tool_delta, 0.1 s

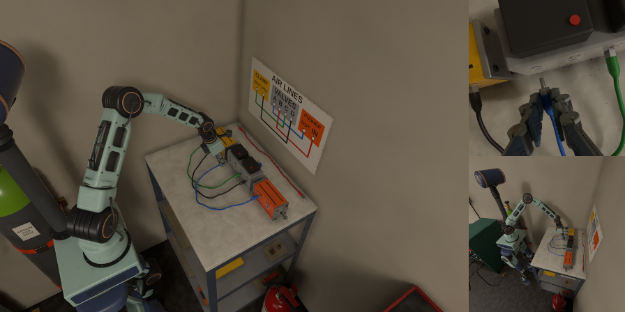R -35 1021 941, 25 96 15, 52 0 -85, 14. Base. Camera 1947, 2 72 69, 100 -2 0

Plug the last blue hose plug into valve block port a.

R508500502500499500486 B500500500
